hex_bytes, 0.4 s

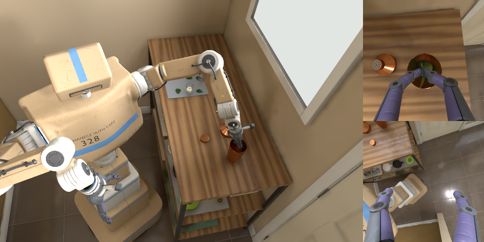R -167 911 333, 29 95 10, -8 13 -99, 126, tips 0 -74 146, 0 74 147. L 362 1149 716, 35 93 5, 16 0 -99, 0, tips 0 5 146, 0 -9 146. Base. Camera 2182, 6 81 59, 100 -7 0

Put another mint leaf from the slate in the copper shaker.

800800800800800800000800800800800800800800800800800800800B1680094E8028006B3804800800800
